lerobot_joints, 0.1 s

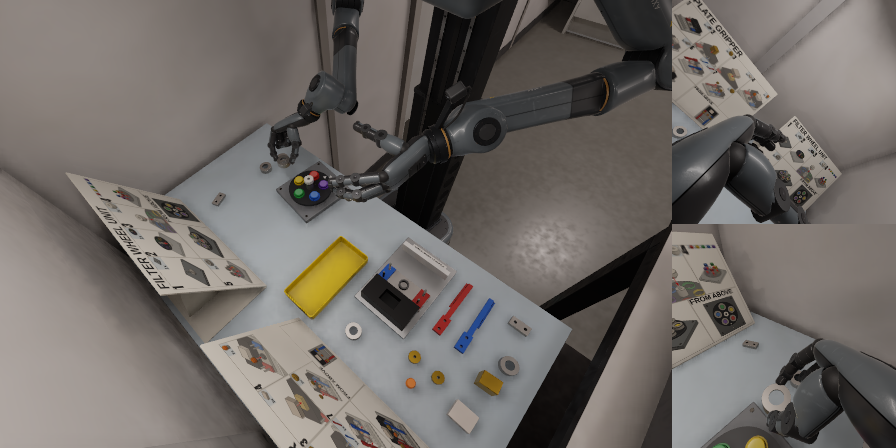R joints -8 22 -48 100 -36 -70 137, 457 -130 980, 45 29 -84, 44 -90 -7, 19, tips 17 22 123, 26 69 125, 6 45 64, -13 42 57. L joints -28 49 -18 131 -1 -9 135, 470 180 1231, 44 -89 -9, -84 -45 29, 96, tips 17 13 122, 29 -106 123, 6 -107 125, -18 -107 121. Torso joints 932. Camera 718 485 1643, -29 -44 -85, -77 64 -6
{"right_j1.pos": -7.6, "right_j2.pos": 22.5, "right_j3.pos": -48.4, "right_j4.pos": 99.9, "right_j5.pos": -35.9, "right_j6.pos": -70.1, "right_j7.pos": 136.7, "right_grip.pos": 19, "right_thumb_x.pos": 16.6, "right_thumb_y.pos": 22.0, "right_thumb_z.pos": 123.3, "right_index_x.pos": 25.5, "right_index_y.pos": 69.1, "right_index_z.pos": 124.7, "right_middle_x.pos": 5.6, "right_middle_y.pos": 45.1, "right_middle_z.pos": 63.7, "right_ring_x.pos": -13.5, "right_ring_y.pos": 42.1, "right_ring_z.pos": 56.8, "left_j1.pos": -27.7, "left_j2.pos": 49.1, "left_j3.pos": -18.0, "left_j4.pos": 130.6, "left_j5.pos": -1.4, "left_j6.pos": -9.2, "left_j7.pos": 134.9, "left_grip.pos": 100, "left_thumb_x.pos": 16.8, "left_thumb_y.pos": 12.6, "left_thumb_z.pos": 122.0, "left_index_x.pos": 29.1, "left_index_y.pos": -106.0, "left_index_z.pos": 123.5, "left_middle_x.pos": 5.6, "left_middle_y.pos": -106.9, "left_middle_z.pos": 124.6, "left_ring_x.pos": -18.0, "left_ring_y.pos": -107.0, "left_ring_z.pos": 121.0, "t1.pos": 932.1}

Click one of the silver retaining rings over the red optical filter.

{"right_j1.pos": -9.9, "right_j2.pos": 21.2, "right_j3.pos": -53.1, "right_j4.pos": 100.7, "right_j5.pos": -40.5, "right_j6.pos": -71.2, "right_j7.pos": 138.4, "right_grip.pos": 4, "right_thumb_x.pos": 19.6, "right_thumb_y.pos": 38.6, "right_thumb_z.pos": 119.6, "right_index_x.pos": 24.6, "right_index_y.pos": 52.5, "right_index_z.pos": 119.8, "right_middle_x.pos": 5.6, "right_middle_y.pos": 45.2, "right_middle_z.pos": 63.7, "right_ring_x.pos": -13.3, "right_ring_y.pos": 41.4, "right_ring_z.pos": 57.3, "left_j1.pos": -27.6, "left_j2.pos": 49.1, "left_j3.pos": -18.0, "left_j4.pos": 130.6, "left_j5.pos": -1.4, "left_j6.pos": -9.3, "left_j7.pos": 134.9, "left_grip.pos": 100, "left_thumb_x.pos": 16.8, "left_thumb_y.pos": 12.6, "left_thumb_z.pos": 122.0, "left_index_x.pos": 29.1, "left_index_y.pos": -105.9, "left_index_z.pos": 123.5, "left_middle_x.pos": 5.6, "left_middle_y.pos": -106.9, "left_middle_z.pos": 124.6, "left_ring_x.pos": -18.0, "left_ring_y.pos": -107.0, "left_ring_z.pos": 121.0, "t1.pos": 931.9}
